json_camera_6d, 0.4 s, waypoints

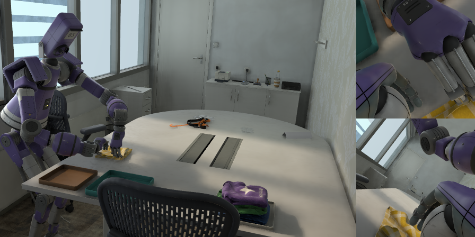R -442 185 2055, 8 58 81, 18 -81 56, 21, tips 15 29 124, 21 65 125, 4 65 125, -13 65 122. L -347 195 2042, 4 74 67, 19 -67 72, 20, tips 15 -29 124, 21 -64 126, 4 -65 125, -12 -65 122. Base. Camera 782, 6 -96 -26
{"right": {"position": [-0.442, 0.185, 2.055], "rotation": [-0.981, -0.101, 0.167, 0.179, -0.807, 0.563], "gripper": 0.021, "thumb": [0.015, 0.029, 0.124], "index": [0.021, 0.065, 0.125], "middle": [0.004, 0.065, 0.125], "ring": [-0.013, 0.065, 0.122]}, "left": {"position": [-0.347, 0.195, 2.042], "rotation": [-0.981, -0.101, 0.165, 0.190, -0.666, 0.721], "gripper": 0.020, "thumb": [0.015, -0.029, 0.124], "index": [0.021, -0.064, 0.126], "middle": [0.004, -0.065, 0.125], "ring": [-0.012, -0.065, 0.122]}, "base": [0.000, 0.000, 0.000]}

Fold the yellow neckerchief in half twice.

{"right": {"position": [-0.443, 0.181, 2.051], "rotation": [-0.979, -0.109, 0.174, 0.192, -0.787, 0.586], "gripper": 0.035, "thumb": [0.015, 0.020, 0.124], "index": [0.021, 0.074, 0.125], "middle": [0.004, 0.074, 0.125], "ring": [-0.013, 0.074, 0.122]}, "left": {"position": [-0.346, 0.185, 2.042], "rotation": [-0.984, -0.097, 0.149, 0.176, -0.649, 0.740], "gripper": 0.032, "thumb": [0.015, -0.022, 0.124], "index": [0.021, -0.071, 0.126], "middle": [0.004, -0.072, 0.125], "ring": [-0.013, -0.072, 0.122]}, "base": [0.000, 0.000, 0.000]}
